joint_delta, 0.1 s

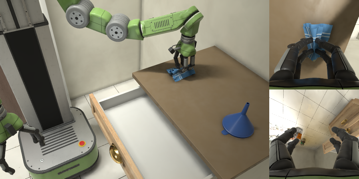R joints -7 8 33 86 130 144 14, 572 -109 900, 26 15 -95, -49 87 0, 97, tips 19 -56 147, 18 57 147, -18 56 147, -18 -56 147. L joints 52 26 34 50 125 141 71, 413 622 865, 0 0 -100, -100 4 0, 1, tips 18 8 147, 18 -9 147, -18 -8 146, -18 9 147. Torso joints 667. Camera 1093 -3 1544, -65 35 -67, 47 88 0

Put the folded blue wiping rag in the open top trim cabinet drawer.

R500500500500500500500499t500500500i500500500m500500500r500500500 L500499529488474533474499t500470480i500543470m500540471r500459471
